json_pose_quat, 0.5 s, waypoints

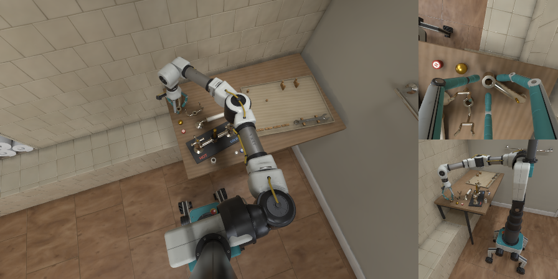R 702 -22 808, 0 -1 -100, 95 -31 0, 44, tips 0 -28 199, 25 14 199, -25 15 199. Base. Camera 88 -21 1815, 34 -11 -93, -30 -95 0
{"arm": {"position": [0.702, -0.022, 0.808], "rotation": [0.003, 0.808, 0.589, 0.000], "gripper": 0.044, "thumb": [0.000, -0.028, 0.199], "index": [0.025, 0.014, 0.199], "middle": [-0.025, 0.015, 0.199]}, "base": [0.000, 0.000, 0.000]}

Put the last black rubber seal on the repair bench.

{"arm": {"position": [0.643, -0.056, 0.905], "rotation": [0.002, 0.842, 0.539, 0.001], "gripper": 0.046, "thumb": [0.000, -0.029, 0.199], "middle": [-0.026, 0.015, 0.199]}}
